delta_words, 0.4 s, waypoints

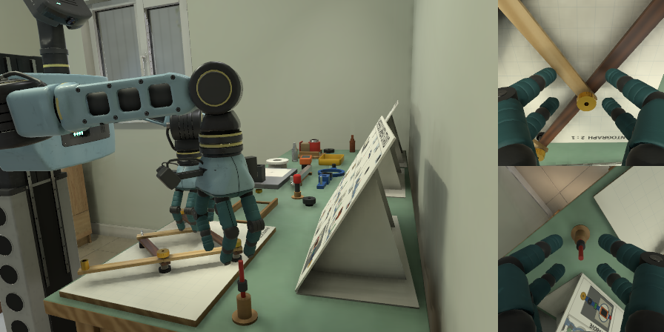R -42 212 484, 0 100 0, -54 0 84, 35, tips 19 -26 131, 19 26 131, -19 26 131, -19 -27 131. L -137 280 786, 0 100 0, 39 0 92, 49, tips 19 32 131, 19 -33 131, -19 -33 131, -19 33 131. Base. Camera 326, -1 20 98, 100 5 0

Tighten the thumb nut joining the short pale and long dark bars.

R right 0 tipaway 0 close 1i500500500m500500500r500500500 L right 1 down 2 away 5 ccw 5 close 14t500494500i500507500m500507500r500493500 B500500500
